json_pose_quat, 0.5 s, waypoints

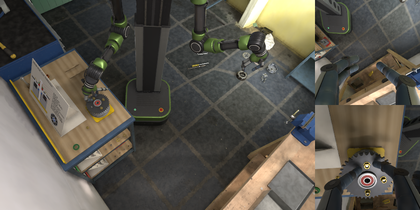R 406 -373 973, -2 3 -100, -68 73 4, 65, tips 0 -21 146, 12 20 147, -12 102 129. L 308 584 1199, 0 0 -100, 4 100 0, 40, tips 0 29 145, 12 -28 147, -12 -28 146. Base. Camera 1049 -57 2176, -44 7 -89, 2 100 7
{"right": {"position": [0.406, -0.373, 0.973], "rotation": [0.006, 0.366, -0.930, -0.018], "gripper": 0.065, "thumb": [0.000, -0.021, 0.146], "index": [0.012, 0.020, 0.147], "middle": [-0.012, 0.102, 0.129]}, "left": {"position": [0.308, 0.584, 1.199], "rotation": [0.001, 0.020, 1.000, -0.001], "gripper": 0.040, "thumb": [0.000, 0.029, 0.145], "index": [0.012, -0.028, 0.147], "middle": [-0.012, -0.028, 0.146]}, "base": [0.000, 0.000, 0.000]}

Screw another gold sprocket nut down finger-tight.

{"right": {"position": [0.406, -0.373, 0.972], "rotation": [0.005, 0.366, -0.930, -0.018], "gripper": 0.035, "thumb": [0.000, 0.002, 0.138], "index": [0.012, 0.002, 0.140], "middle": [-0.012, 0.104, 0.129]}, "left": {"rotation": [0.001, 0.020, 1.000, 0.000]}}
